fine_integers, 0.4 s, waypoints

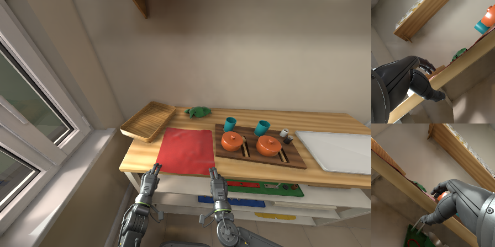R 401 -97 851, 81 7 -58, 58 6 81, 56, tips 12 5 105, 20 73 105, 6 74 105, -8 34 55, -18 33 50. L 402 152 852, 81 -8 -58, -57 5 -82, 57, tips 12 -4 105, 20 -74 106, 5 -74 105, -8 -34 55, -18 -33 50. Base. Head 4 42. Camera 134 5 1416, 74 5 -67, 7 -100 0
40130,-9656,85101,15836,17352,8853,5590,1227,499,10451,2006,7339,10488,560,7358,10496,-834,3374,5542,-1798,3294,5009,40221,15212,85233,-15865,17276,-9047,5718,1242,-429,10482,2025,-7403,10561,543,-7412,10539,-807,-3411,5534,-1755,-3320,5015,0,0,0,698,7318

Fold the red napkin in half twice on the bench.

39970,-9600,84217,15842,17366,8845,4878,1277,899,10451,2006,6939,10488,560,7158,10496,-866,3363,5574,-1700,3305,5026,40243,15313,84292,-15873,17281,-9034,5297,1242,-884,10481,1924,-7236,10560,543,-7135,10540,-807,-3413,5545,-1744,-3320,5018,12,-1,0,701,7318
